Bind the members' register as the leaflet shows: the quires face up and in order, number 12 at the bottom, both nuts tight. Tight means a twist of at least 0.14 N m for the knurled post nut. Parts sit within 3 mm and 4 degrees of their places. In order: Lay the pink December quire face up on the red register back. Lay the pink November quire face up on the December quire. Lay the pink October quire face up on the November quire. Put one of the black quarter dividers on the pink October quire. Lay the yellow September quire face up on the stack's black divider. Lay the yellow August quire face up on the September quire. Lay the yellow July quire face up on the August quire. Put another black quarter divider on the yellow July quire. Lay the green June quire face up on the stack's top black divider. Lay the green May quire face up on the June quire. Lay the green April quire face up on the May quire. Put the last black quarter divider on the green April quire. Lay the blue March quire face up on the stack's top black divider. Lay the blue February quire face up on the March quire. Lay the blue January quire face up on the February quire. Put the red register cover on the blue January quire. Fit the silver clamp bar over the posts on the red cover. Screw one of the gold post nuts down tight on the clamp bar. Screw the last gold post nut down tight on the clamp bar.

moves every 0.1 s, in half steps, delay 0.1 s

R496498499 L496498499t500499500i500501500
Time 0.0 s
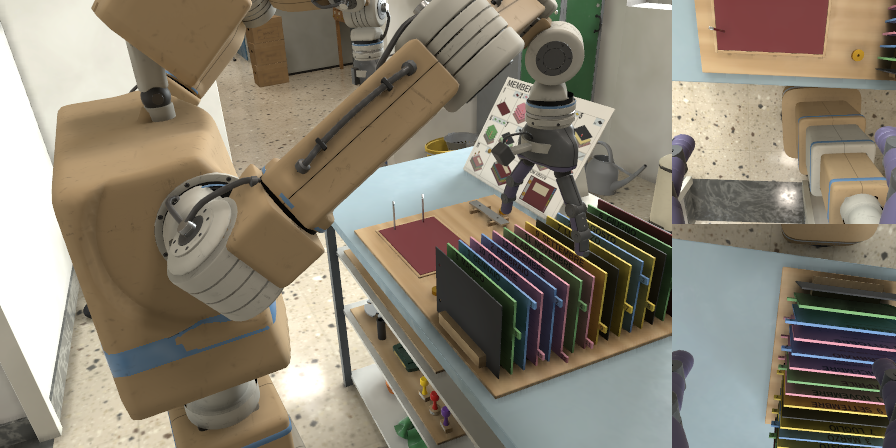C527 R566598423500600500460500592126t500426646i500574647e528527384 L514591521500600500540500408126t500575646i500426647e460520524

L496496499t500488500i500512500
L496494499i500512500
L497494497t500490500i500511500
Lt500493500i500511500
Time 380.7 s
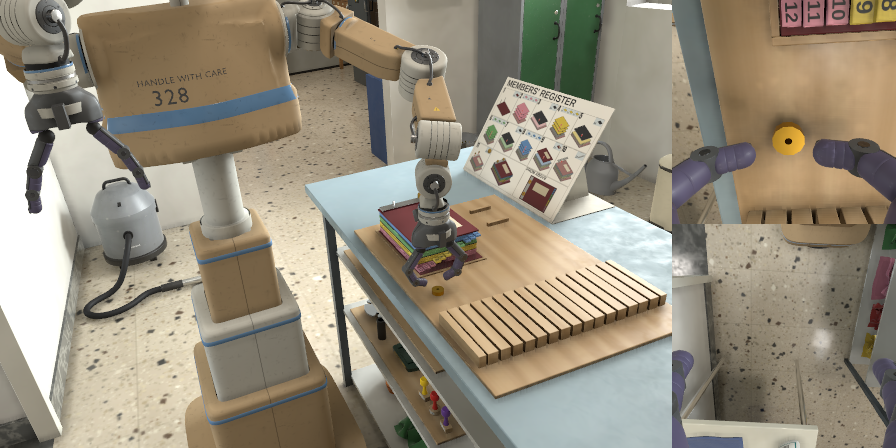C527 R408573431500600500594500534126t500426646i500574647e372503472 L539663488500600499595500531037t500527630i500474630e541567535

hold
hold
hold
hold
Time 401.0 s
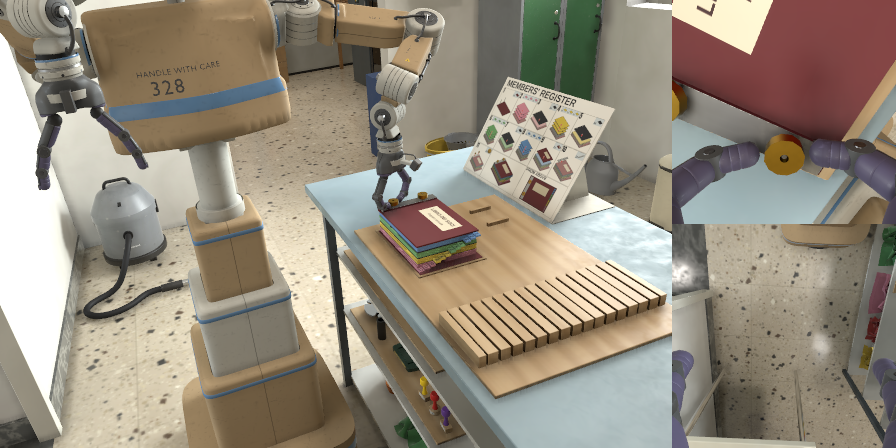C527 R400573454500600500594500534126t500426646i500574647e365503496 L525652559500600500441500419032t500524630i500476631e550557599

L499498501500382500500
L497498500500380500500
L497498503500382500500
L499496501500380500500
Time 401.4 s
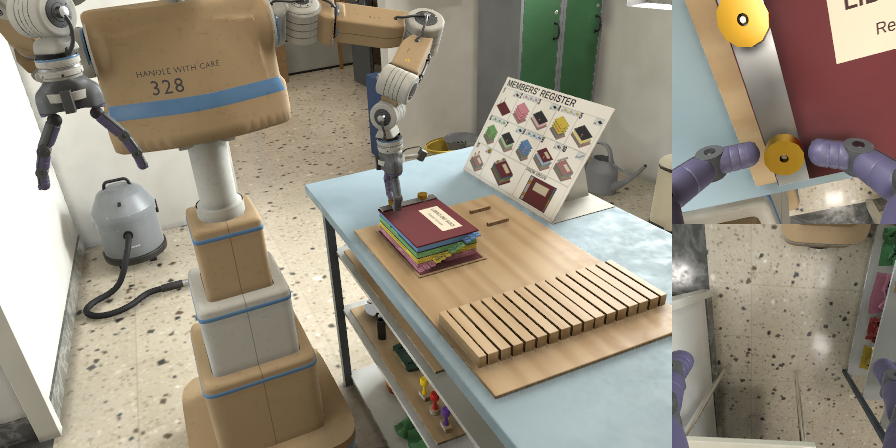C527 R400573454500600500594500534126t500426646i500574647e365503496 L525652559500600500523500403031t500524630i500477631e550557599

L499496501500380500500
L496496502500382500500
L497496500500384500500
L497498500500382500500e501498496
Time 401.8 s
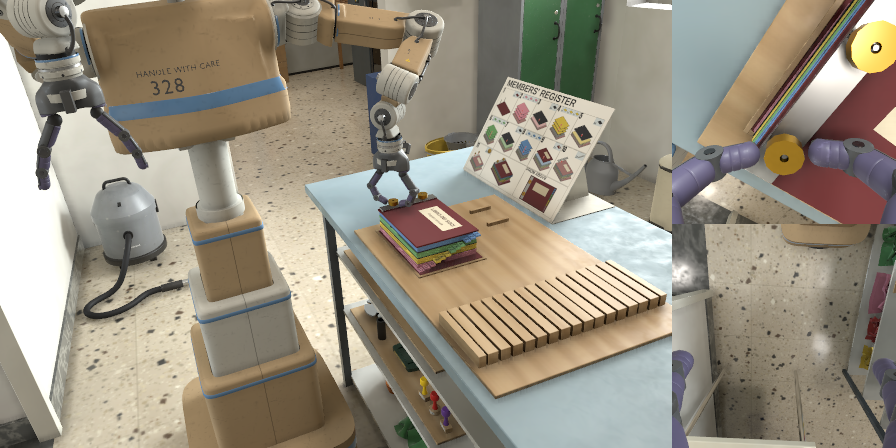C527 R400573454500600500594500534126t500426646i500574647e365503496 L525652559500600500589500455031t500524630i500477631e550558599

L497498500500382500500
L497496503500382500500
L497496503500380500500
L497496503500380500500
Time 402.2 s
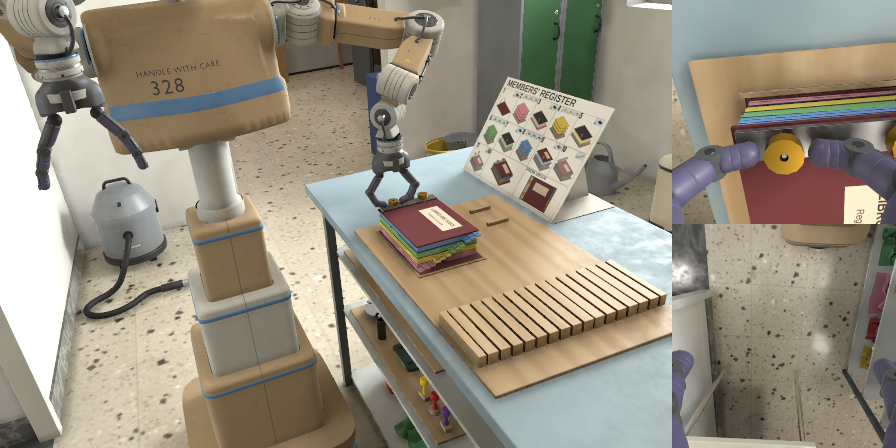C527 R400573454500600500594500534126t500426646i500574647e365503496 L525652559500600500592500538031t500524630i500477631e550558599

L497498500500380500500
L497498500500382500500
L499496501500382500500
L499496501499382499500e501498499
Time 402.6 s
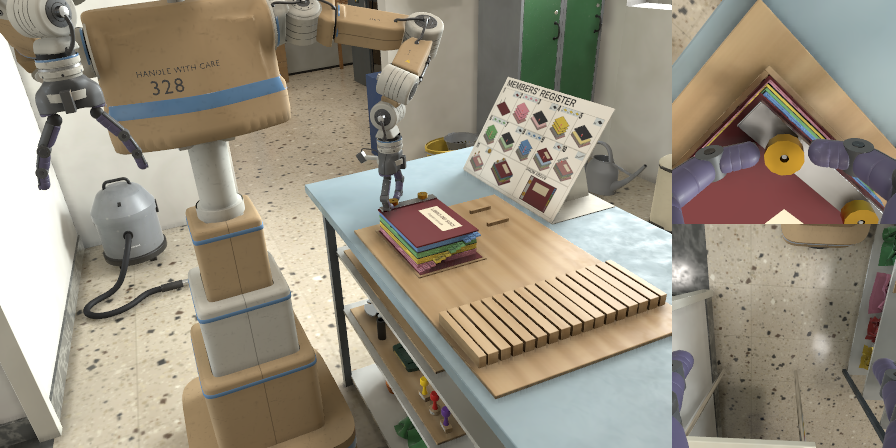C527 R400573454500600500594500534126t500426646i500574647e365503496 L525652559500600500529500596031t500524630i500477631e550560600

L499496501499384499500
L497496500499382501500
L496498502499398501500
L497498503500418500500
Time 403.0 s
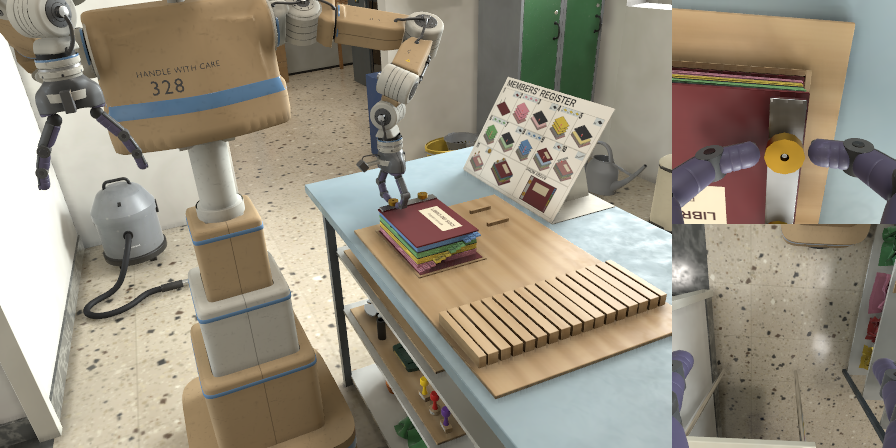C527 R400573454500600500594500534126t500426646i500574647e365503496 L525652559500600500448500586031t500524630i500477631e550560600

L497496503500452500500
hold
L497498500
L497498500
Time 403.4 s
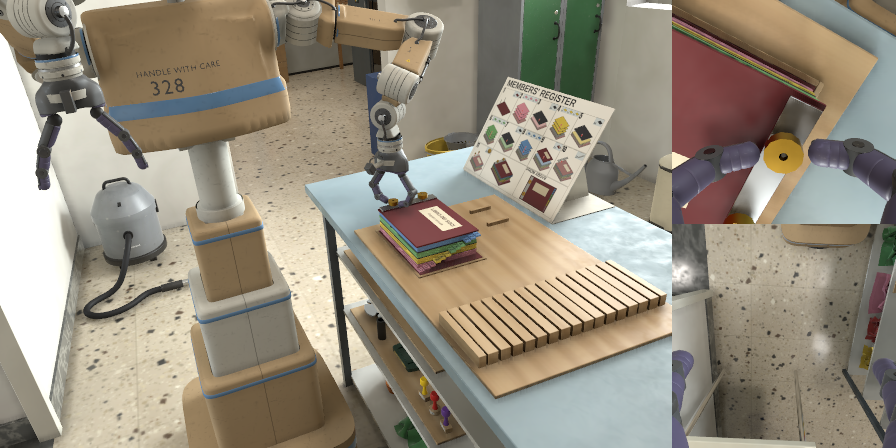C527 R400573454500600500594500534126t500426646i500574647e365503496 L525652559500600500426500567031t500524630i500477631e550560600

Lt500495500i500505500
hold
Li500505500
Lt500502500i500505500
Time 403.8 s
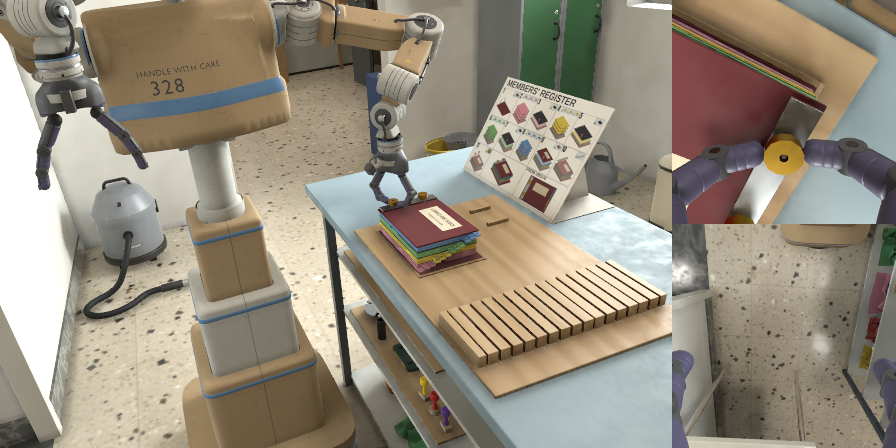C527 R400573454500600500594500534126t500426646i500574647e365503496 L525652559500600500426500567023t500520630i500480631e550560600

L499496501500504500500t500500499i500504498
L499496501500516500500t500496497i500509495
L497496503500532500500t500492496i500513493
L497496503500564500500t500493497i500512494
L496496502499594499500t500492497i500513494
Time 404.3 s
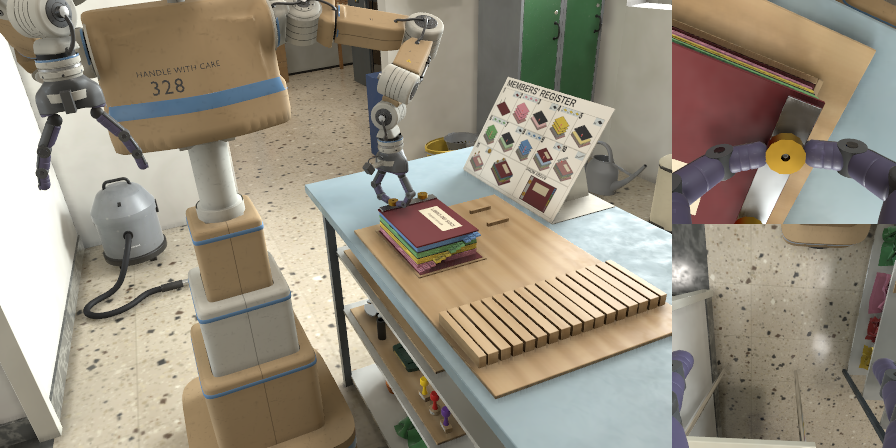C527 R400573454500600500594500534126t500426646i500574647e365503496 L525652559500600500435500576020t500519629i500483630e550560600

L496496502500608497500i500514493
L497496503501610499500t500491496i500515492e501494490
L497496503500614500500t500492496
L497496503500614500500
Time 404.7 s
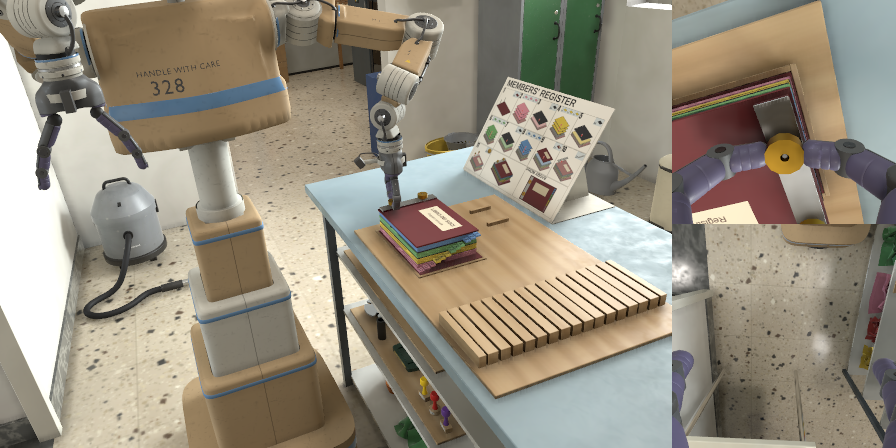C527 R400573454500600500594500534126t500426646i500574647e364503496 L525652559500600500502500600019t500518629i500483630e550560600

L497498503500612500500
L497496503500612500500
L497496503499612499500
L499498501499614499500
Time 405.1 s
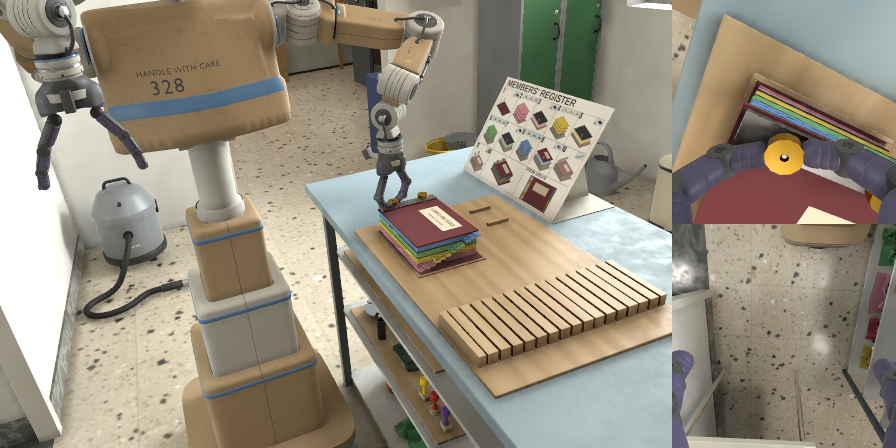C527 R400573454500600500594500534126t500426646i500574647e364503496 L525652559500600500581500559018t500518629i500483630e550559600

L499496501500614497500
L499496501501612499500e503494491
L499498501500612500500
L499496501500612500500
